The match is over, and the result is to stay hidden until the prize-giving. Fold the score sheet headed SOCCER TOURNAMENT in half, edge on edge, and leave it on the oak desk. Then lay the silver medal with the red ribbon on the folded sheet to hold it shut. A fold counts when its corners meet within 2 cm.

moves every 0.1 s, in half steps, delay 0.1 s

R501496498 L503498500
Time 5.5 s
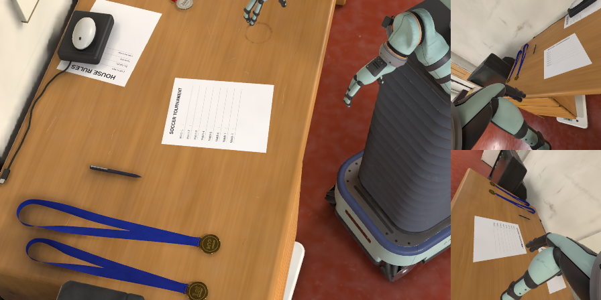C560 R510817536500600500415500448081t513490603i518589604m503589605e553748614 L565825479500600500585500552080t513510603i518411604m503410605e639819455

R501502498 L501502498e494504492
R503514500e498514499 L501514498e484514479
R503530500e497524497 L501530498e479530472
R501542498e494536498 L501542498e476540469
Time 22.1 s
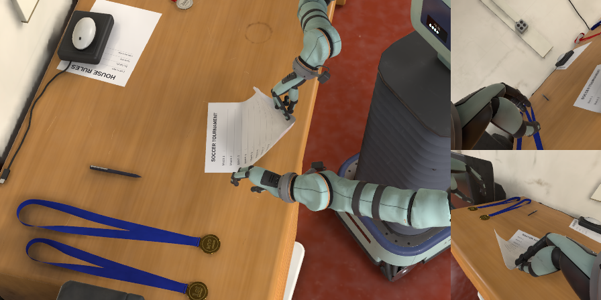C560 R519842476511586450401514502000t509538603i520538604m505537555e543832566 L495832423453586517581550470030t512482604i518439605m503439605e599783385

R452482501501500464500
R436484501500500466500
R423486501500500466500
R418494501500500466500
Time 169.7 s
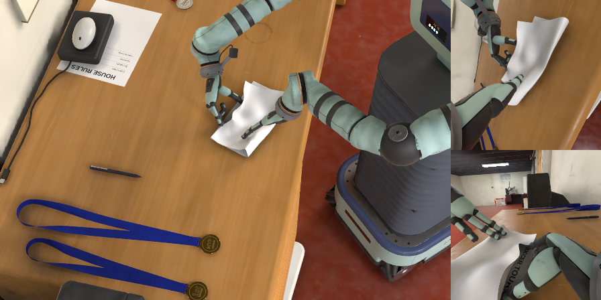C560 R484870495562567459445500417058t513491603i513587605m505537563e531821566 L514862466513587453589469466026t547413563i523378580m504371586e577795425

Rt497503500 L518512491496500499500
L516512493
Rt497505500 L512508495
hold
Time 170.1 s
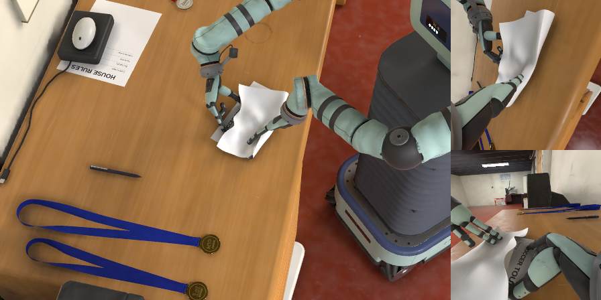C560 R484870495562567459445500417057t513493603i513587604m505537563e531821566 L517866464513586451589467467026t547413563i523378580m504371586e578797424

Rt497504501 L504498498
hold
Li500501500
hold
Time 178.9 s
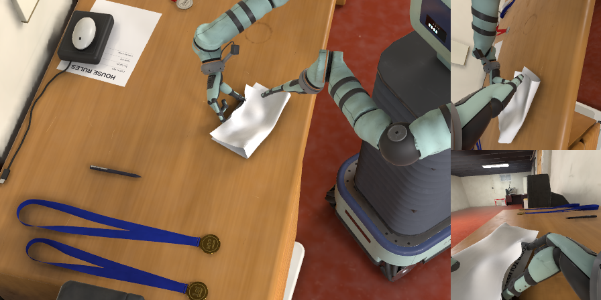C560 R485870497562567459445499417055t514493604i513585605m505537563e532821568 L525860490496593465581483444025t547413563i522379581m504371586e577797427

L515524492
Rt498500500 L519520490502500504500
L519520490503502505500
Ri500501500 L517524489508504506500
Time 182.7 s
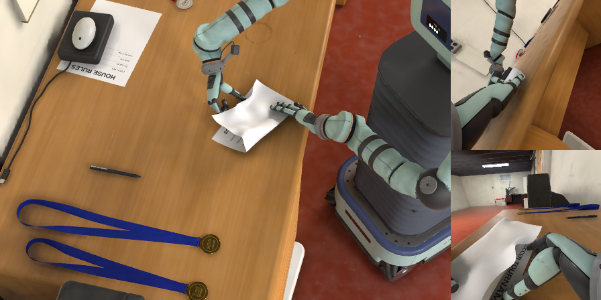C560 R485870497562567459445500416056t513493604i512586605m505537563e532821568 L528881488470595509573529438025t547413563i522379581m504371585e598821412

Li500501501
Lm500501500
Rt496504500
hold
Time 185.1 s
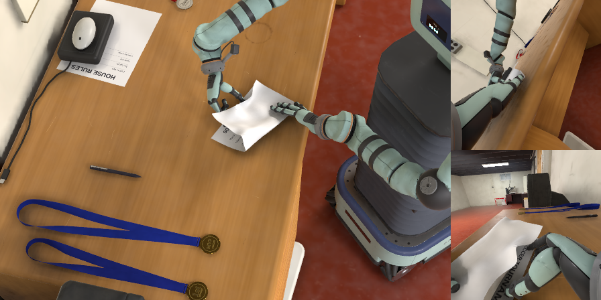C560 R486869497563567459445500416051t512498604i512586605m505537563e531821568 L528880488470595509572529438024t547413563i522380582m504372588e598821412

Rt500499500 L508468496498498490500m500500499
R502496501 L512456492494494485500m500497496
R499492502t500497501 L515446489493492481500
R492490504499500502500t500496500 L518442481488490480500
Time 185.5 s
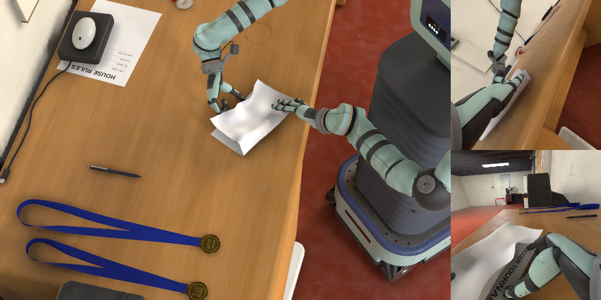C560 R485869498562567459445500416053t512496604i512586605m505537563e531821568 L530871486479598505577520440024t547413563i522379582m504374589e593812408

R481490513t501496500 L523442470483488480500
R477484518500500503500 L525442461480486480500m500501500e473430480
R479470519505500507500 L523444454480484480500m500498497
R480458520508502512500 L523446454479484482500m500497496
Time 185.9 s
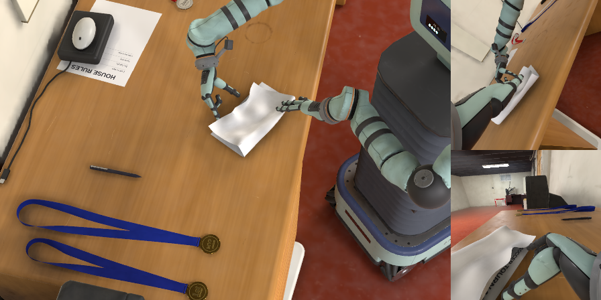C560 R481867500561568459445499416057t513492604i512586605m505537563e530819567 L535861479492599492584503446023t547413563i522379582m504375591e589802404

R483452520510502516500 L523450454477486484500
R490450518511500517500 L518460463482490487500
R501452511513498519500 L510478482492494494500
R506464505510500516500
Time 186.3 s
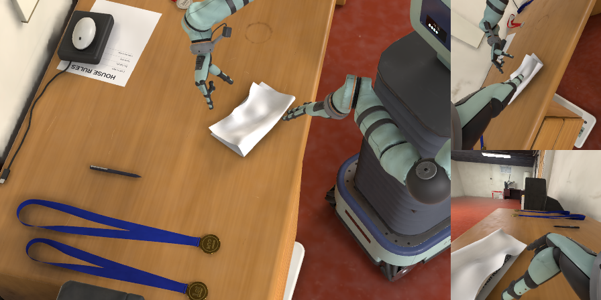C560 R477858505552578465445500417057t513492604i512586605m505537563e529814574 L539852470503598479588487454024t547413563i522379582m504374589e586790401

R506482502
R503492500500500503500 Lm500501500
Lm500497496
L503496500
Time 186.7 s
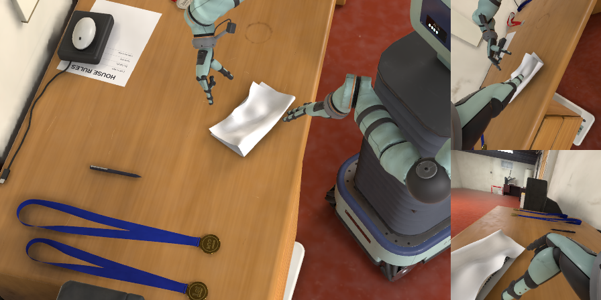C560 R477855505547582468445499417057t513492604i512586605m505537563e529811579 L539852470503598478588487455023t547413563i522379582m504375591e586789401

R511496496505500504500 L509496495500498500500
R527498486514504514500 L526498485499494502500m500497496
R539498478518508523500 L540500474497490503500m500501500
R545496475518508525500 L552502466496488505500m500498497
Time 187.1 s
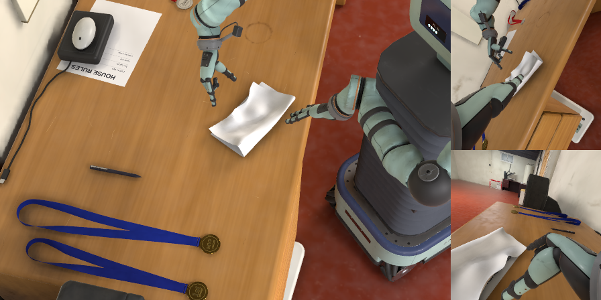C560 R480855504541587473443501418057t513492604i512586605m505537563e530810581 L542852468503597478590487458024t547413563i522379582m504374589e587789400

R545496475519506527500 L562504461493486505500m500497496
R543498474519506527500 L567504454493484505500
R543500474519506524500 L568504453493484505500
R543500474519506524500 L566504456493484505500e534504469
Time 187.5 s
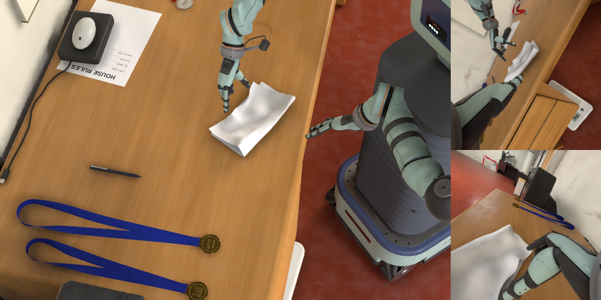C560 R489856498521597485438501421057t513492604i512586605m505537563e531806587 L555853458502597475594490468024t547413563i522379582m504374589e594791392

R541506477518506525500 L558502462495486503500
R538520477518506525500 L547502469496488502500
R531530482515506520500 L534502479496492502500
R517536489507504511500 L516500490
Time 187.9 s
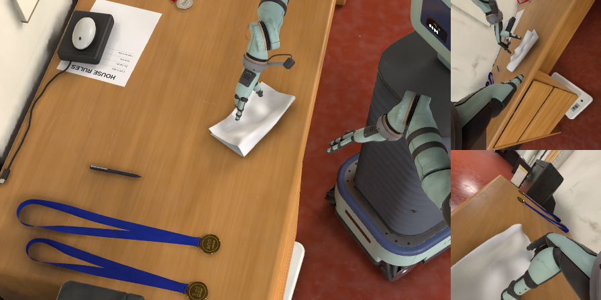C560 R497859493503600498435500424057t513492604i512586605m505537563e532810584 L567854450502596472597492478024t547413563i522379582m504374589e602792386

R507540495 L505498497
R502536501
R502522501500506500500
R503508500502520501500
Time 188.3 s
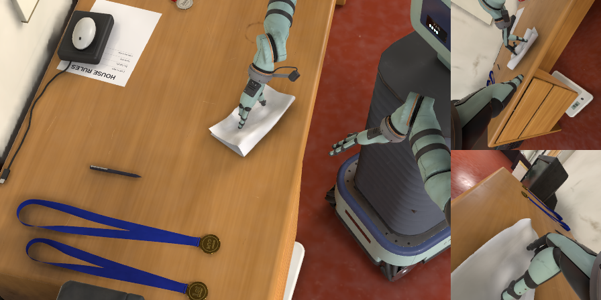C560 R498868493500600499432499426057t513492604i512586605m505537563e535817581 L568854449502596471597492479024t547413563i522379582m504374589e603793385

R503500500502532501500
R503496500500536500500
R503496500500536500500
R503498500502534501500
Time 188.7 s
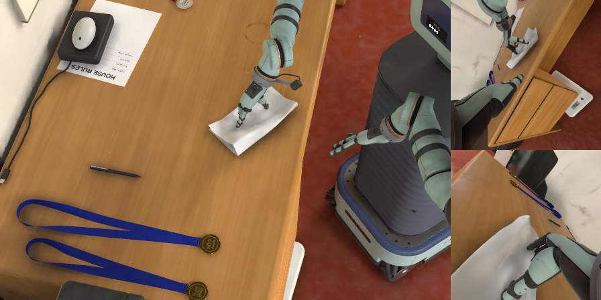C560 R498869493500600499416500446057t513492604i512586605m505537563e538824577 L568854449502596471597492479024t547413563i522379582m504374589e603793385

R502498501502534501500
R502496501500536500500
R501496498502536501500
R501496498502534501500
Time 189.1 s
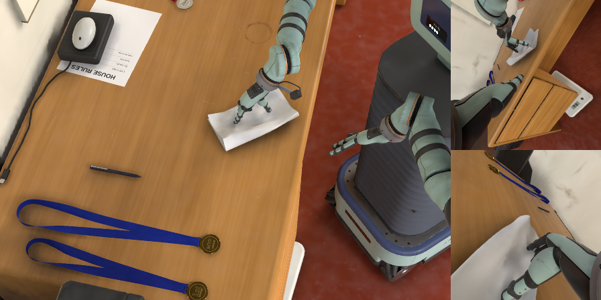C560 R498869493500600500404500471057t513492604i512586605m505537563e542830571 L568854449502596471597492479024t547413563i522379582m504374589e603793385

R503496500500534503500e514524468
R503498500502534501500
R501498498500534500500
R503496500500536500500
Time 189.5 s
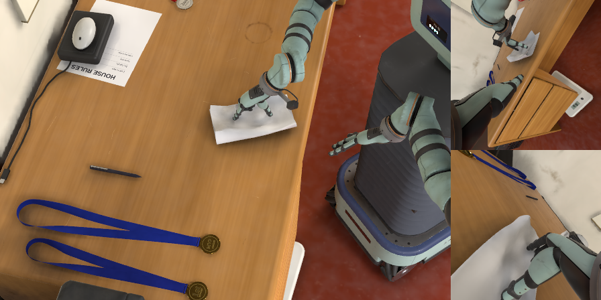C560 R498869493500600499400500497057t513492604i512586605m505537563e546836564 L568854449502596471597492479024t547413563i522379582m504374589e603793385

R503498500502536501500
R503498500502534501500
R503494500502528501500
R503486500e504504477
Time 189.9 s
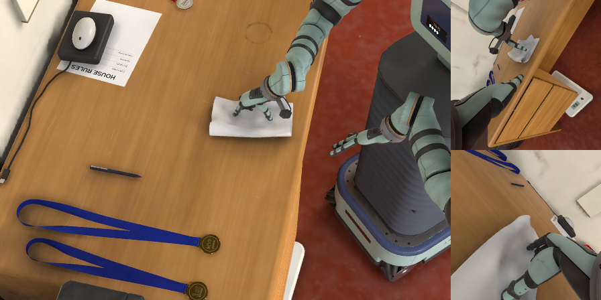C560 R498868493500600500402500522057t513492604i512586605m505537563e552841554 L568854449502596471597492479024t547413563i522379582m504374589e603793385

R500476500
R500466500500500500500
R503456500
R503442500
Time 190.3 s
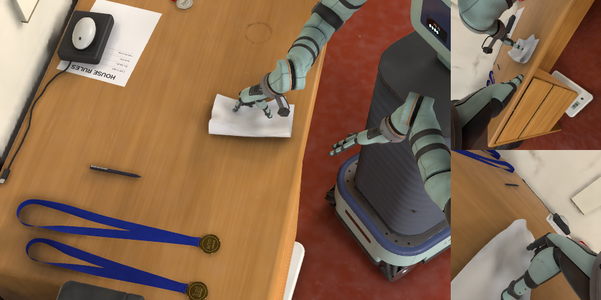C560 R498863493500600500403500523057t513492604i512586605m505537563e552841553 L568854449502596471597492479024t547413563i522379582m504374589e603793385

R503446500
R502470501
hold
hold
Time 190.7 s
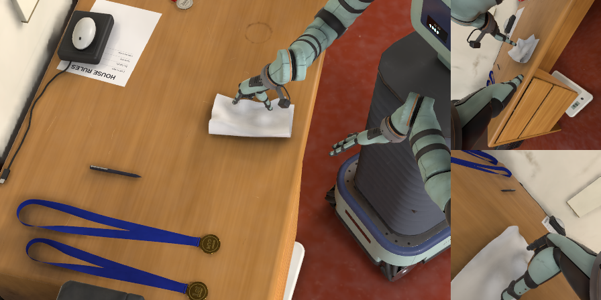C560 R498855493500600500403500523057t513492604i512586605m505537563e553842548 L568854449502596471597492479024t547413563i522379582m504374589e603793385

hold
hold
R501496498500458500500e456472568
R501496498500414500500
R502498504500400500500
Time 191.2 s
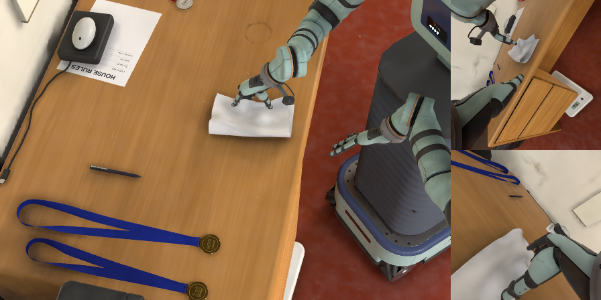C560 R498855492499600501400499501057t513492604i512586605m505537563e549840553 L568854449502596471597492479024t547413563i522379582m504374589e603793385

R502498504498398499500
R502496504500396497500
R502496501498396499500
R502496501497398497500e472440539
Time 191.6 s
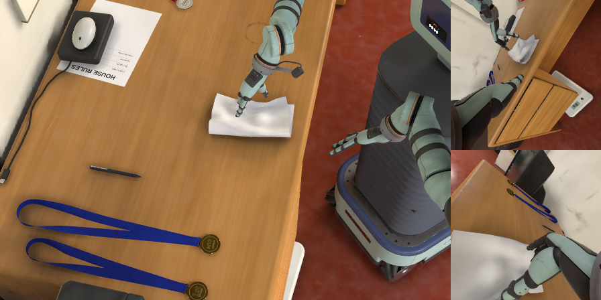C560 R498855493499600502428501431057t513492604i512586605m505537563e538824576 L568854449502596471597492479024t547413563i522379582m504374589e603793385

R502494501497398497500
R500494500498398499500e468464491
R500494500498398499500
R500494500498398499500
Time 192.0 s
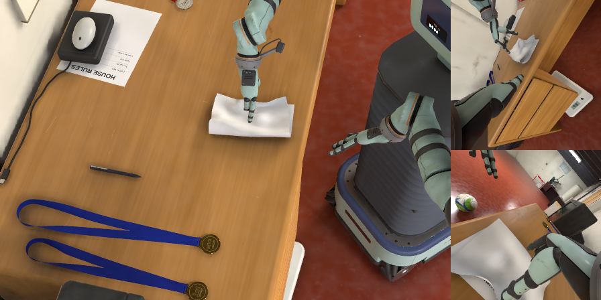C560 R498855493499600502497501400057t513492604i512586605m505537563e532813581 L568854449502596471597492479024t547413563i522379582m504374589e603793385

R501494498498398499500
R501494498498398499500
R501496498501398498500
R501496498501398498500
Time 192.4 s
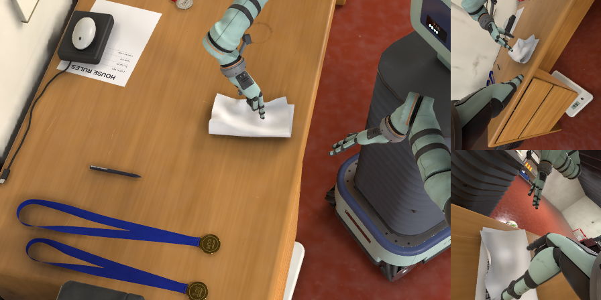C560 R498855493499600500574501433057t513492604i512586605m505537563e521808565 L568854449502596471597492479024t547413563i522379582m504374589e603793385

R503494500500404500500
R503494500502440501500
R503496500502478501500
hold
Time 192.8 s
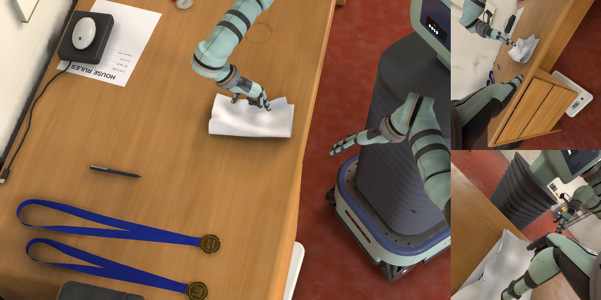C560 R498855493499600500596501473057t513492604i512586605m505537563e518805554 L568854449502596471597492479024t547413563i522379582m504374589e603793385

R502496501
hold
hold
hold
hold
